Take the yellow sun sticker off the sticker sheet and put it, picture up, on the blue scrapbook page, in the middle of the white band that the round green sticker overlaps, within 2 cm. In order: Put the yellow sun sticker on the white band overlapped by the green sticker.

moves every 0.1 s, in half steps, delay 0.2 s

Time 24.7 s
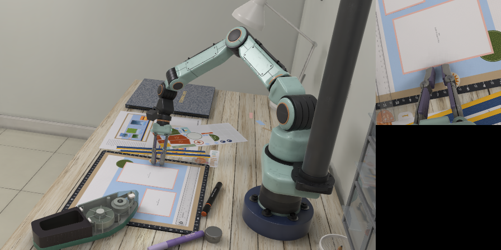C525 R494659522494587450401501513012e543570530

R501502509
R501502509
R501502509
R501502509
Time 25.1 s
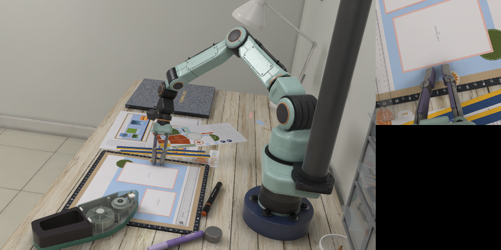C525 R494659523494587450401501513013e543571530

R501502509
hold
hold
R501502504
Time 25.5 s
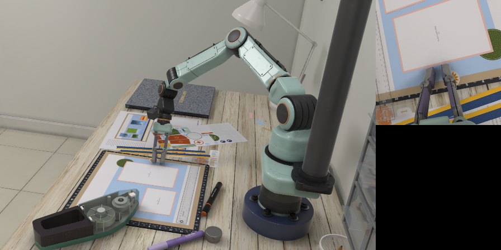C525 R494659524494587450401501513013e543571530

hold
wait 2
R501498503498508499500
R501492504496518501514
R499490504494532500500
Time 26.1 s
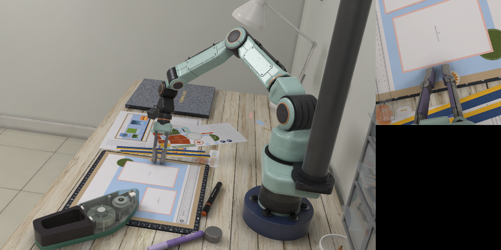C525 R494659524494587450401501513013e543571531

R497488503491542501500
R499492504489548502500
R498492506488552504500
R498494506486554504500e576526526
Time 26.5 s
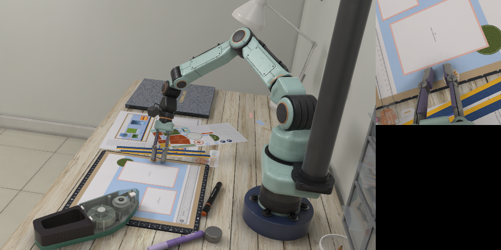C525 R494658525486585449404501528027e550572533

R496494505487554506500
R498496506487554506500
R498496506489554507500
R496496505489554509500
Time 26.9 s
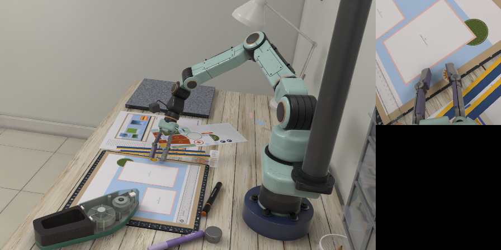C525 R493657525470581450415502553027e561575537

R496498505489556509500
R496498505490556509500
R496500505490554509500
R497500503492554510500
